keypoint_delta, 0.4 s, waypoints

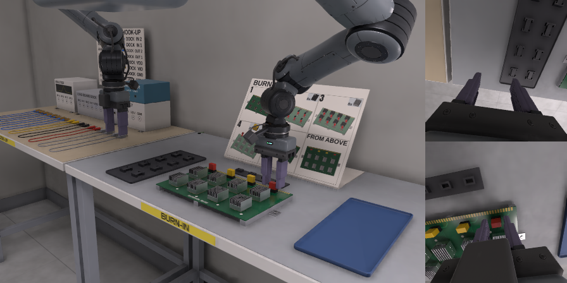R 162 358 920, 0 100 0, 74 0 -67, 32. L -300 280 1155, 0 100 0, 74 0 -68, 60. Base. Camera 403, 0 26 96, 100 -1 0

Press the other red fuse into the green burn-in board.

R499465497469500527529500475
